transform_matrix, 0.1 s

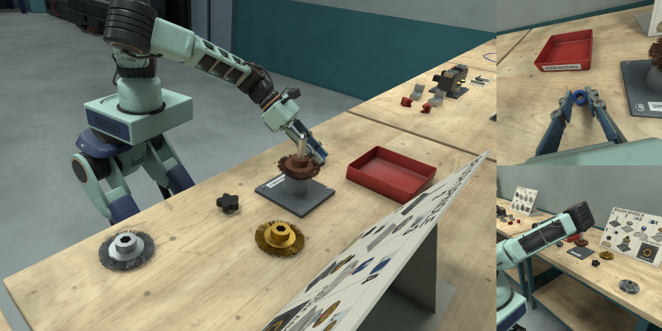R 589 116 26, 78 11 -62, 14 -99 0, 30. Base. Camera 884 -724 497, -45 73 -51, 83 55 6
matrix: 0.610 0.138 0.780 0.589 0.087 -0.990 0.107 0.116 0.787 0.003 -0.617 0.026; gripper: 0.030
base: 0.000 0.000 0.000

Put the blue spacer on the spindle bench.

matrix: 0.611 0.139 0.780 0.589 0.088 -0.990 0.108 0.116 0.787 0.003 -0.617 0.024; gripper: 0.000
